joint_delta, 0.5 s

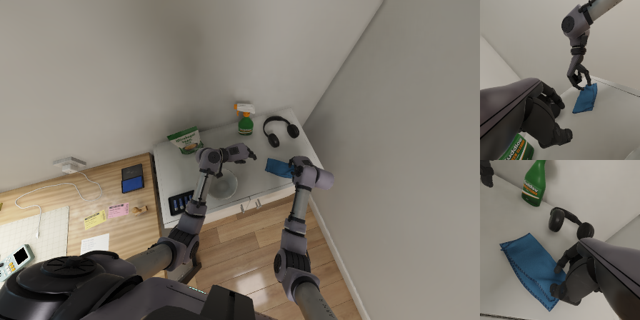R joints 11 -8 87 9 -66 -20, 536 -163 82, -4 9 -100, 94 34 -1, 10, tips 15 28 124, 22 62 124, 5 44 73, -11 40 65, -27 38 59. L joints 4 -7 101 48 -69 -62, 499 59 143, 26 -39 -88, -48 74 -47, 25, tips 15 -19 125, 23 -74 126, 5 -44 74, -11 -40 66, -27 -37 60. Torso joints 523. Base. Camera 213 16 870, 35 11 -93, 29 -96 0

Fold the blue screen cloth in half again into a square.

R499500493501509497505t499498500i500505501m500500502r500500501l500500501 L500500500500500500501t500499500i500500500m500500500r500500500l500500500 B500500500
